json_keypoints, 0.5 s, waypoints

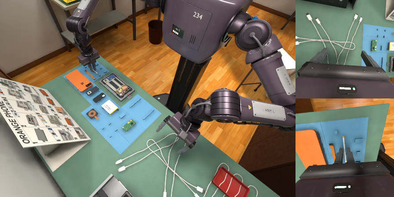R 395 -422 18, 0 0 -100, -100 -1 0, 12. L 451 223 126, 40 -15 -91, -3 -99 15, 110. Base. Camera 676 269 719, -43 -35 -83, -69 72 6
{"right": {"points": [395.0, -422.1, 138.3, 411.0, -421.9, 18.3, 379.2, -422.3, 18.3]}, "left": {"points": [403.5, 240.8, 234.4, 449.0, 158.4, 135.6, 452.8, 286.9, 115.8]}, "base": [0.0, 0.0, 0.000]}

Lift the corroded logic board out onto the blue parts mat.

{"right": {"points": [393.3, -411.8, 162.1, 403.5, -411.6, 42.2, 383.5, -411.8, 42.1]}, "left": {"points": [403.5, 240.7, 234.5, 448.9, 158.2, 135.8, 452.8, 286.6, 115.8]}, "base": [0.0, -0.1, 0.000]}
